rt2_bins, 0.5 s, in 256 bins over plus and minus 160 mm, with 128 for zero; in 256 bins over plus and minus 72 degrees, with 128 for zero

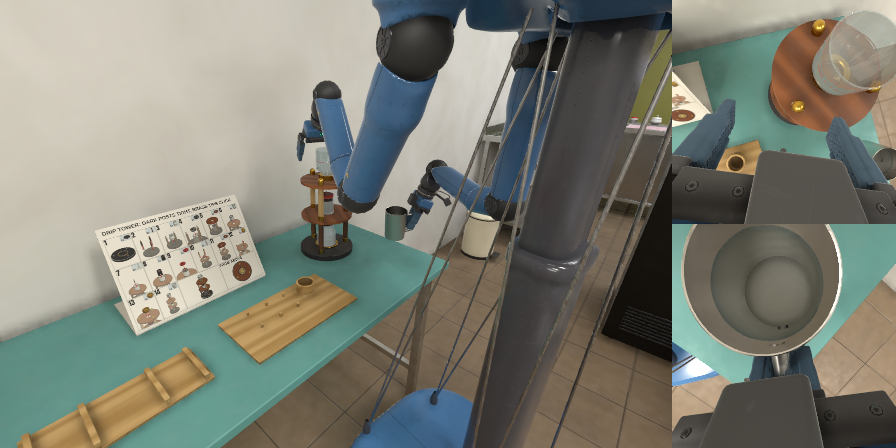R 433 -272 136, 23 24 -94, 83 -55 6, 15. L 606 35 409, 50 -16 -85, -29 -96 1, 94. Base. Camera -312 683 662, 71 -57 -41, -62 -78 1

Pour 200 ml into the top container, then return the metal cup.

0 186 125 196 122 122 126 255 121 208 70 131 135 144 0 128 128 128
